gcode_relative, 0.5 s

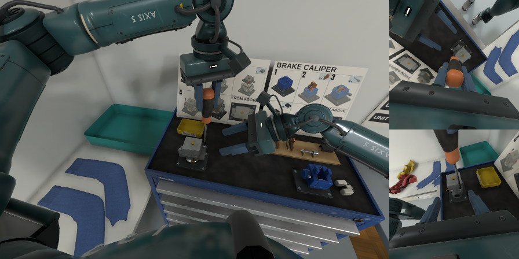R 431 13 127, -3 83 -55, 100 4 0, 66. L 444 77 235, 3 -1 -100, -56 83 -2, 29. Base. Head 15 44. Camera 108 21 475, 70 18 -70, 25 -97 0

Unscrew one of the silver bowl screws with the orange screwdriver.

T2 G91 G1 X-2.6 Y-1.9 Z0.1 A-0.8 B-0.3 C63.9 S0.0
